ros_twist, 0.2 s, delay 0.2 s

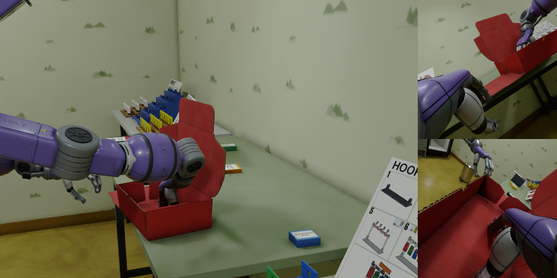R 604 -34 815, 1 3 -100, -16 99 3, 96, tips 15 -10 123, 21 106 124, 4 106 125, -13 106 122. L 406 274 807, 51 -26 -82, -82 16 -55, 40, tips 15 -19 124, 21 -74 126, 4 -74 125, -12 -75 122. Base. Camera 344 -1295 1305, 28 94 -21, 96 -29 -3

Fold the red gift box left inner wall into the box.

right_twist: {linear: {x: 0.000, y: 0.000, z: 0.000}, angular: {x: 0.00, y: 0.00, z: 0.00}}
right_gripper: {position: 0.096}
right_thumb: {thumb_x: 0.000, thumb_y: 0.000, thumb_z: 0.000}
right_index: {index_x: 0.000, index_y: 0.000, index_z: 0.000}
right_middle: {middle_x: 0.000, middle_y: 0.000, middle_z: 0.000}
right_ring: {ring_x: 0.000, ring_y: 0.000, ring_z: 0.000}
left_twist: {linear: {x: 0.051, y: -0.015, z: -0.101}, angular: {x: 0.08, y: -0.49, z: -0.27}}
left_gripper: {position: 0.034}
left_thumb: {thumb_x: 0.000, thumb_y: 0.018, thumb_z: 0.004}
left_index: {index_x: 0.000, index_y: -0.011, index_z: 0.002}
left_middle: {middle_x: 0.000, middle_y: -0.007, middle_z: 0.002}
left_ring: {ring_x: 0.000, ring_y: 0.000, ring_z: 0.000}
cmd_vel: {linear: {x: 0.000, y: 0.000}, angular: {z: 0.00}}
